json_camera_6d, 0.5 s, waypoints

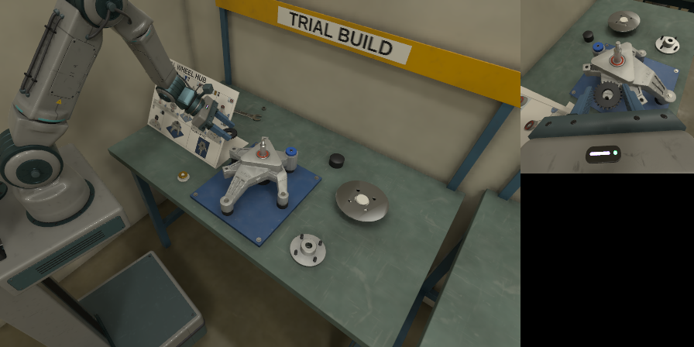R -104 -142 1057, 73 52 44, -11 73 -67, 54. Base. Camera 882, 1 -68 -73
{"arm": {"position": [-0.104, -0.142, 1.057], "rotation": [0.671, -0.445, -0.593, -0.109, 0.732, -0.673], "gripper": 0.054}, "base": [0.000, 0.000, 0.000]}

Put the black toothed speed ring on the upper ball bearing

{"arm": {"position": [-0.022, -0.134, 1.011], "rotation": [0.654, -0.377, -0.656, -0.245, 0.714, -0.655], "gripper": 0.044}, "base": [0.000, 0.000, 0.000]}
